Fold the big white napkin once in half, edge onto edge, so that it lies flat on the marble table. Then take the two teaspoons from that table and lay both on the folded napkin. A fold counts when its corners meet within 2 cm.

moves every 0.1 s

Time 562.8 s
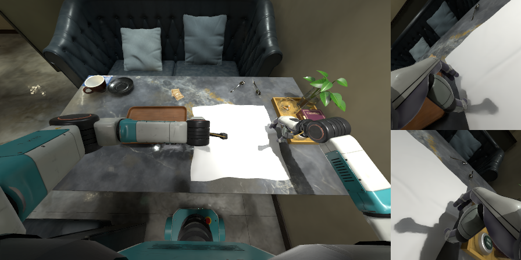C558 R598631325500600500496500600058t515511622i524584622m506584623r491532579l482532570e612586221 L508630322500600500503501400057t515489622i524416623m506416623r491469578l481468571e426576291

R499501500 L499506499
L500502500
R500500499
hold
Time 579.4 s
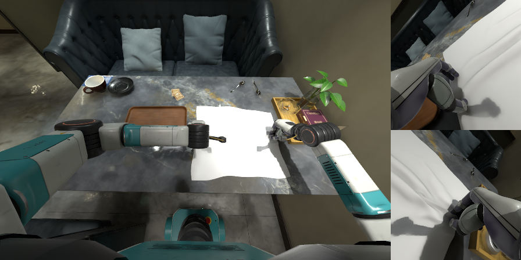C558 R598637326500600501499499600000t516538621i524552620m506550622r491531577l482531568e610589220 L510637324500600500500500400058t515489622i524417622m506416623r491469578l482468570e428578289

Rr500500499
hold
L500501500m500501500
L500503500
L500504500
Li500503500
L500504500t500496500i500507500m500504500
Lt500492500i500510500m500507500
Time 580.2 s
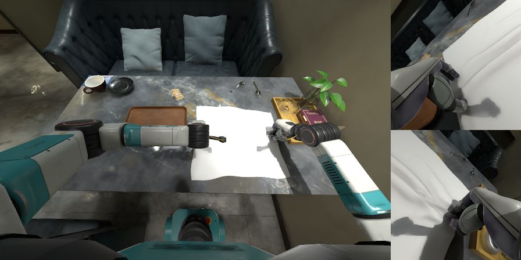C558 R598637326500600501499499600000t516538621i524552620m506550622r491531576l482531568e609589220 L510637324500600500500500400054t514489622i524421623m506418623r491469578l482468570e428578289

Lt501489500i500511500m500510500
Lt501489500i500511500m500512500
Lt501490500i500510500m500512500
Lt501491500i499508500m500511500
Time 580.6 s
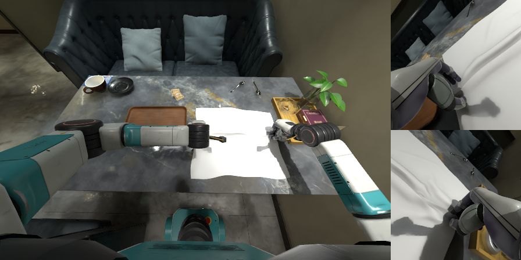C558 R598637326500600501499499600000t516538621i524552620m506550622r491531576l482531568e609589220 L510637324500600500500500400035t514483622i524435623m506432623r491469578l482468570e428578290

L499504501t501491499i499503500m500504500
L499503501t501489499i500502500m500504500
Lt501487499
Lt501497499i500501500
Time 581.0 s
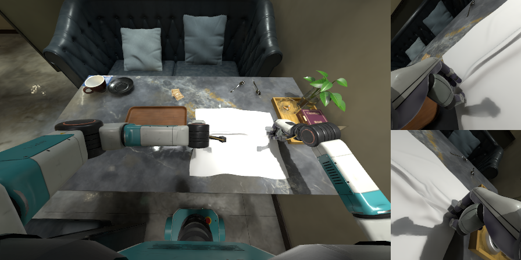C558 R598637326500600501499499600000t516538621i524552620m506550622r491531576l482531568e610589220 L510637324500600500500500400021t515473622i524438623m506437623r491469578l482468570e428578289

L499504500t502479493i498512497m500511496r500501497l501501498
Lt505464482i496522493m499520490r500501496l502501496
L500503499t506460476i496524490m498522488r500501496
L500502499t504471483m498517492r500501496l502500496
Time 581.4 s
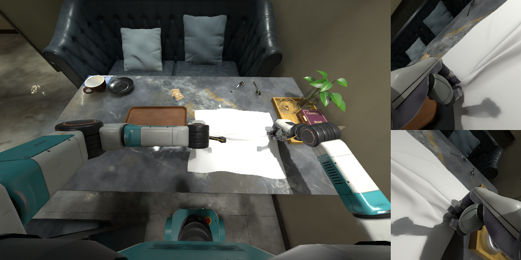C558 R598637326500600501499499600000t516538621i524552620m506550622r491531576l482531568e610589220 L510637324500600500500500400000t517459617i522447621m507447619r492470575l483469566e428579289

L500503500t503478489i499515494m498512495r500501496l501501496
L500504500t502484493i498512495m499510497r500501496l501501496
Rm500502501 Lt500489497i497509497m500507499r500501496l501501496
R500505498 Lt499493500i496507498m500506500r500501496l501500496
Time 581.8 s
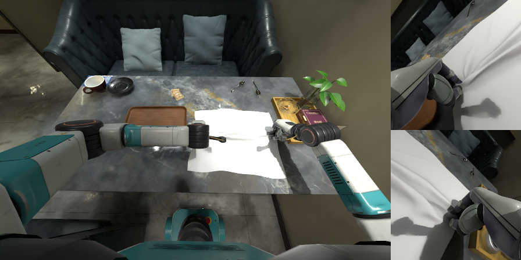C558 R598637326500600501499499600000t516538621i524551620m506551622r491531576l482531568e610589220 L510637324500600500501500400000t517459618i524447621m506449621r492471570l484470561e428579289

Lt499496501i498506498m499504500r500501496
Lt499499501i499505499m500503500r500501496l500500498
Lt499500501r500500497l500499499
Lt499501501i499503499m500502500r500499498l500499502
Lr500499501l500499504
Lt499501501m500501500r500499503l500500505
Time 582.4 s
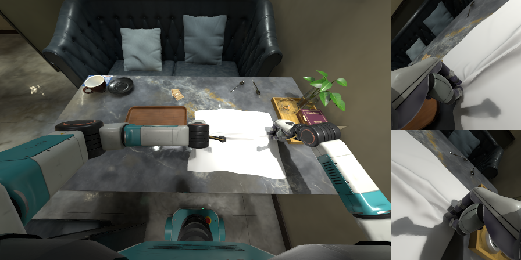C558 R598637326500600501499499600000t516538621i524551620m506551622r491531576l482531568e609589220 L510637324500600501501501400000t517461621i524448620m506450623r492471567l483469559e428579289

Lr500499504l500500506
R500505499 L499506498t499501501r499499503l500500505
Lr499499503l500499504
R500500500500500500500 Lt498501500l500499503
